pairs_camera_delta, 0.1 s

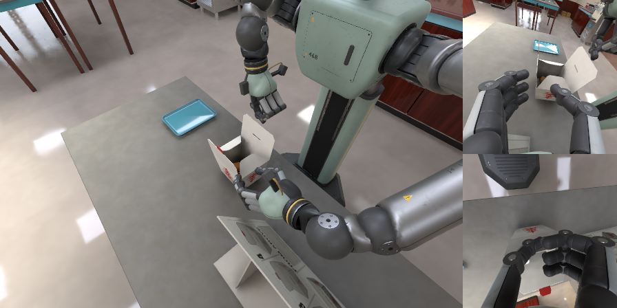R 94 -107 693, 19 75 63, 58 43 -69, 0, tips 0 0 145, 23 11 108, 0 11 108, -23 11 108. L 52 61 583, -49 -33 81, 78 -58 23, 35, tips 0 27 145, 23 -27 147, 0 -27 147, -23 -27 147. Base. Camera 1531, -4 -62 -79

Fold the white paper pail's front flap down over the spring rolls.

R: position x=+0 y=+6 z=+6 thumb thumb_x=+0 thumb_y=+0 thumb_z=+0 index index_x=+0 index_y=+0 index_z=+0 middle middle_x=+0 middle_y=+0 middle_z=+0 ring ring_x=+0 ring_y=+0 ring_z=+0 | L: position x=-13 y=-4 z=+13 rotation rx=+0.1 ry=-0.2 rz=-0.2 grip=-1 thumb thumb_x=+0 thumb_y=+0 thumb_z=+0 index index_x=+0 index_y=+0 index_z=+0 middle middle_x=+0 middle_y=+0 middle_z=+0 ring ring_x=+0 ring_y=+0 ring_z=+0 | base forward=+0 left=+0 turn_left=+0.0
